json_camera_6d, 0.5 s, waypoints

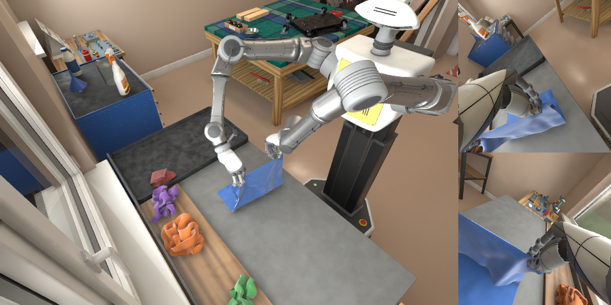R 43 119 1102, 15 77 62, 51 48 -71, 0, tips 17 41 135, 27 55 136, 7 58 137, -11 51 131. L 216 12 1186, 15 76 63, 64 41 -65, 0, tips 17 -43 135, 25 -59 136, 7 -56 137, -11 -51 132. Base. Camera 1061, -7 -69 -72
{"right": {"position": [0.043, 0.119, 1.102], "rotation": [0.845, -0.425, 0.325, 0.515, 0.480, -0.710], "gripper": 0.000, "thumb": [0.017, 0.041, 0.135], "index": [0.027, 0.055, 0.136], "middle": [0.007, 0.058, 0.137], "ring": [-0.011, 0.051, 0.131]}, "left": {"position": [0.216, 0.012, 1.186], "rotation": [0.753, -0.504, 0.423, 0.640, 0.411, -0.649], "gripper": 0.000, "thumb": [0.017, -0.043, 0.135], "index": [0.025, -0.059, 0.136], "middle": [0.007, -0.056, 0.137], "ring": [-0.011, -0.051, 0.132]}, "base": [0.000, 0.000, 0.000]}

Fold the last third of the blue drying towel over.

{"right": {"position": [0.043, 0.120, 1.102], "rotation": [0.845, -0.425, 0.325, 0.515, 0.479, -0.711], "gripper": 0.000, "thumb": [0.020, 0.064, 0.125], "index": [0.022, 0.041, 0.130], "middle": [0.006, 0.048, 0.132], "ring": [-0.011, 0.051, 0.131]}, "left": {"position": [0.216, 0.015, 1.185], "rotation": [0.753, -0.504, 0.424, 0.640, 0.410, -0.649], "gripper": 0.000, "thumb": [0.020, -0.069, 0.126], "index": [0.022, -0.046, 0.131], "middle": [0.006, -0.047, 0.132], "ring": [-0.011, -0.051, 0.132]}, "base": [0.000, 0.000, 0.000]}
